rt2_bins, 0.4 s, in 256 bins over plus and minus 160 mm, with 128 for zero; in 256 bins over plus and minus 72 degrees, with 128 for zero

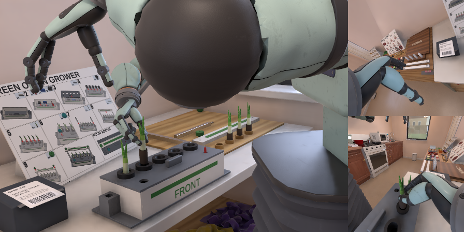R 389 -209 143, -52 46 -72, 65 76 1, 1, tips 13 30 104, 13 50 105, 6 38 53. L 457 115 334, 0 0 -100, -100 0 0, 81, tips 13 10 103, 18 -89 104, 3 -90 105. Base. Camera 327 679 421, -2 -97 -25, -100 3 -5

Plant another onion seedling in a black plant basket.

0 128 128 106 128 128 128 255 128 128 128 128 128 128 128 128 128 128 128 128 128 128 128 0 128 128 128 128 128 128 128 128 128 128 128 128
